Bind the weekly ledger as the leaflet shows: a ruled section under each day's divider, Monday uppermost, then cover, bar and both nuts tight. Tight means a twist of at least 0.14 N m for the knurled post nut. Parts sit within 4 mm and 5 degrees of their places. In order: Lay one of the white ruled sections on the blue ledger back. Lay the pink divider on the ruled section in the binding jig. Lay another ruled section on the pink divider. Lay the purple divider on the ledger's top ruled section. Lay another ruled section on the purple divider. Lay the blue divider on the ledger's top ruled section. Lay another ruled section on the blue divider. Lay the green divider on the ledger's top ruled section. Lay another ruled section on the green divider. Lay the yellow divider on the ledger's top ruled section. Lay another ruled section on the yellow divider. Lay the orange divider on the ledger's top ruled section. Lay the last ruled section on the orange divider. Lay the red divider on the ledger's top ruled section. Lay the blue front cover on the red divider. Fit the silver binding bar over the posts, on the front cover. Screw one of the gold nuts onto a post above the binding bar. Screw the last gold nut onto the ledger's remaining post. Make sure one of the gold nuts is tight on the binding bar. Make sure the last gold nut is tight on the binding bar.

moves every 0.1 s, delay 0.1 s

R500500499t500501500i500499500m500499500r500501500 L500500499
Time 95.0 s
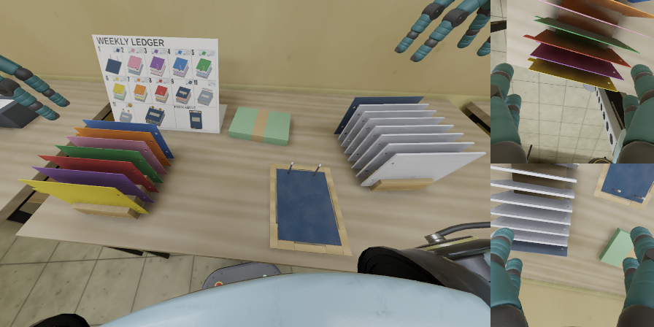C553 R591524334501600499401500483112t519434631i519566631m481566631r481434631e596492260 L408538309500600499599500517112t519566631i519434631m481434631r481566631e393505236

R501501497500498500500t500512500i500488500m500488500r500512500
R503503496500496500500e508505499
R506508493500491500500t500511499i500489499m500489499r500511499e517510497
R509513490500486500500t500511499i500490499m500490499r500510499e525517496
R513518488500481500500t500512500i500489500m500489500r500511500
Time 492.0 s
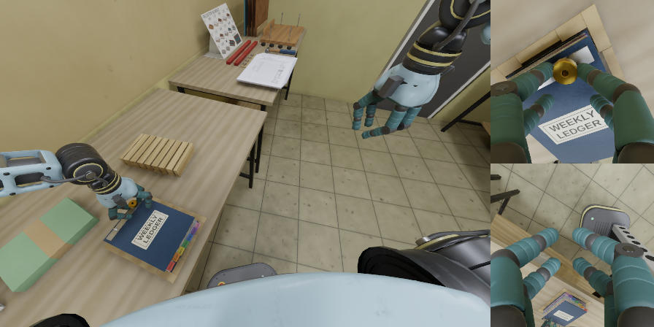C553 R576561323500600500533500406012t518479631i519508631m481508631r481479631e624532268 L417621301497600499578503562020t519511633i519475634m481472631r481528631e383525248

L498501496500514500500
L498501496500519500500
L497501496500522500500
L497501496500524500500
L497501496499525499500
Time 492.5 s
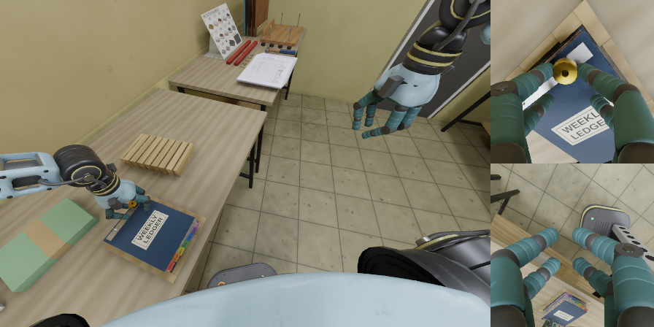C553 R576561323500600500533500406012t518479631i519508631m481508631r481479631e624532268 L417621300496600500591503541020t519511633i519475634m481472631r481528631e383525246

L497501496499525499500
L497501496500525500500
L497501496500525500500
L497501496500525500500
L496501496500525500500
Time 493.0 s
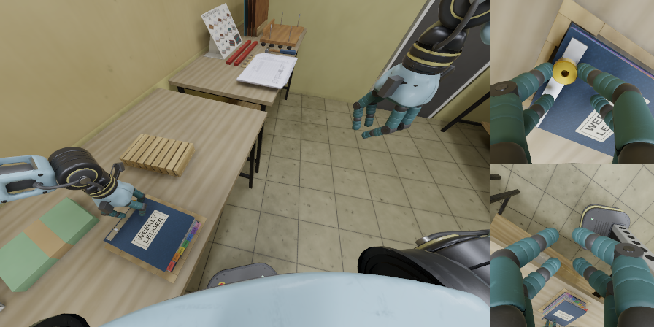C553 R576561323500600500533500406012t518479631i519508631m481508631r481479631e624532268 L416621299496600501600504507020t519511633i519475634m481472631r481528631e382526244

L496500497500525500500
L496500497500525500500e496506494
L496500497499525500500
L496501498499525500500
L496501498500525500500
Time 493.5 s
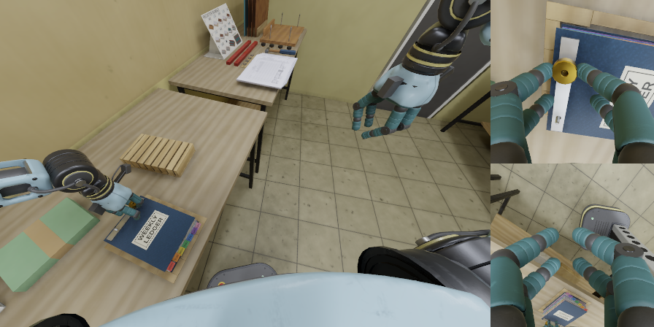C553 R576562323500600500533500406012t518479631i519508631m481508631r481479631e624533268 L415621299497600501596504473020t519511633i519475634m481472631r481528631e380528241

L496501498500525500500
L496500499500524500500
L496500499500524500500
L496500499500525500500
L496501499500525500500
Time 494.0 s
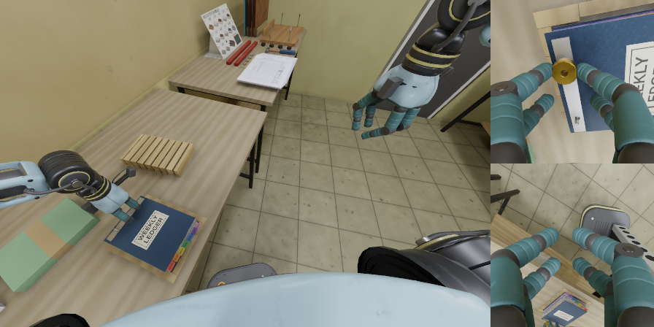C553 R576562323500600500533500406012t518479631i519508631m481508631r481479631e624533268 L413622299497600503582504443020t519510633i519474634m481472631r481528631e379529239

L496501500500525500500
L496500500500525500500
L496500500500525500500
L496500500500525500500
L496501501500525500500e499504499
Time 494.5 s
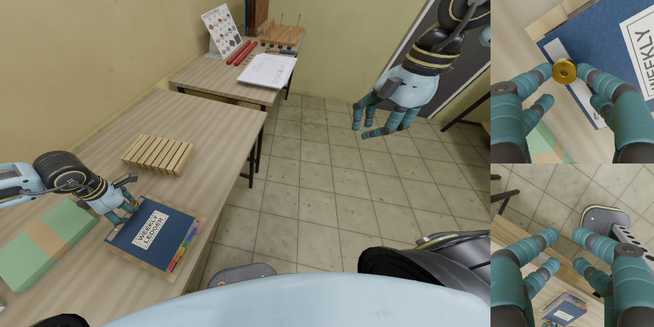C553 R576562323500600500533500406012t518479631i519508631m481508631r481479631e624533268 L412622299499600504557504418020t519510633i519474634m481472631r481528631e379530238

L496501501500525500500
L497500501500525500500
L497500501500525500500
L497500501500525501500
L497500501500525501500
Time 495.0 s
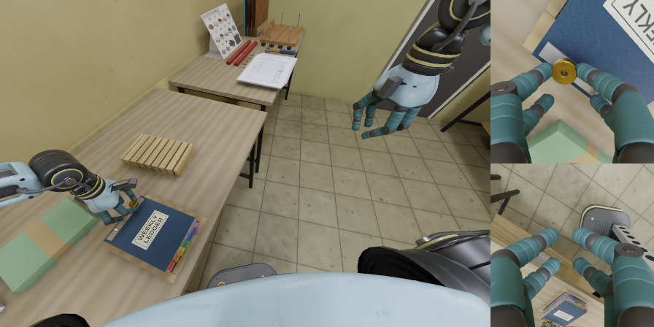C553 R576562323500600500533500406012t518479631i519508631m481508631r481479631e624533268 L411621300500600504526504404020t519510633i519474634m481472631r481528631e379531237

L497500502500525501500
L498501502500525500500
L498501502500525500500
L498501502500524500500
L499501502500525500500
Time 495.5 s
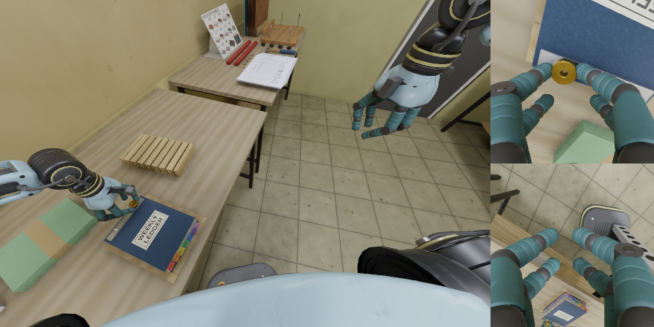C553 R576562323500600500533500406012t518479631i519508631m481508631r481479631e624533268 L410622302501600504492504400020t519510633i519474634m481472631r481528631e379531238

L499501502500524501500
L499500502500521501500
L500500502500517501500
hold
hold
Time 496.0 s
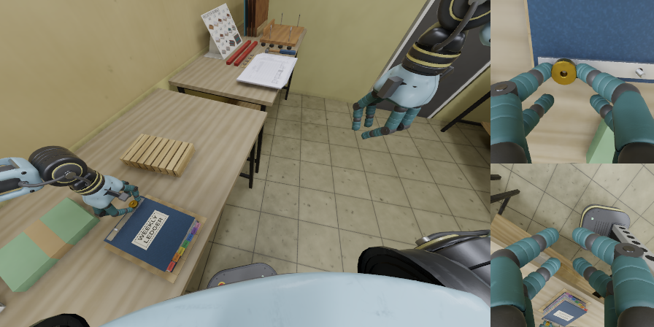C553 R576562323500600500533500406012t518479631i519508631m481508631r481479631e624533268 L410622303501600504466504406020t519510633i519474634m481472631r481528631e379531240

L500500499500502500500
hold
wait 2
Lt500512499i500488500
Lt500508497i500487500
Lt500508497i500486500
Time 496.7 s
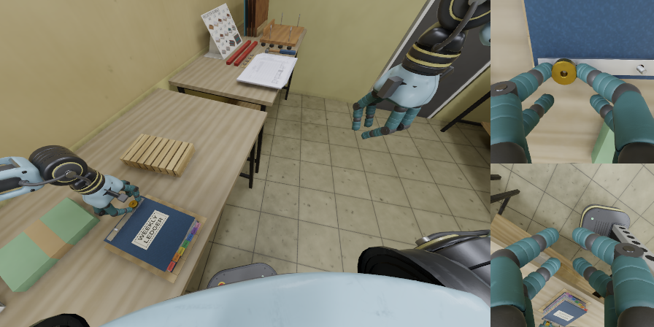C553 R576562323500600500533500406012t518479631i519508631m481508631r481479631e624532268 L410622303502600504464504407028t519514632i519471634m481472631r481528631e379531240

L500500499t500509500i500493499
Lt500505501i500500498
Lt500502501i500502498
Lt500498500i500503498
hold
hold
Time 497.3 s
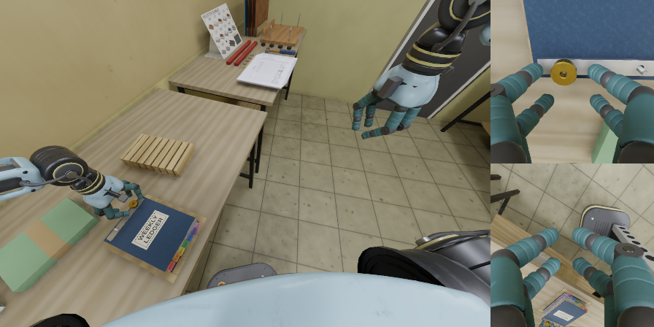C553 R576562323500600500533500406012t518479631i519508631m481508631r481479631e624532268 L410622303501600504464504407041t519521631i519464631m481472631r481528631e379531240

hold
L500499497499490500500
L501499495499477500500e499503497
L502499492499460500500
L503500490500446500500
L505499490500437500500
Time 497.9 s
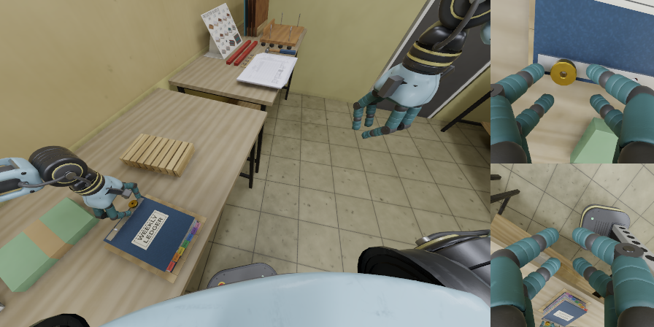C553 R576561323500600500533500406012t518479631i519508631m481508631r481479631e624532268 L410621301500600503498503400041t519521631i519465631m481472631r481528631e379531238

L506499491499433500500
L508498493499432500500
L510498495499431499500
L511498496500431499500
L511499498500431499500
